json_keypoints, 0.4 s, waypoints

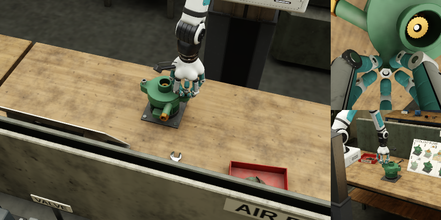R 479 -118 135, 0 0 -100, -90 44 0, 28, tips 0 -22 146, 21 -7 146, 13 18 146, -13 18 147, -21 -7 146. Base. Camera 1366 54 1090, -62 -17 -76, -27 96 1
{"arm": {"points": [479.0, -118.7, 255.0, 500.4, -128.9, 134.9, 457.1, -107.7, 135.1], "thumb": [0.0, -22.3, 146.1], "index": [21.1, -6.5, 146.5], "middle": [12.9, 18.0, 146.4], "ring": [-13.0, 17.5, 146.7], "little": [-21.0, -7.3, 146.2]}, "base": [0.0, 0.0, 0.000]}

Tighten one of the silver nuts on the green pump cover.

{"arm": {"points": [478.8, -118.1, 254.4, 493.6, -126.1, 134.4, 463.6, -109.6, 134.4], "thumb": [0.0, -15.9, 147.1], "index": [13.4, -3.9, 146.7], "middle": [8.5, 12.0, 146.6], "ring": [-7.2, 10.0, 147.0], "little": [-15.0, -4.5, 146.4]}}
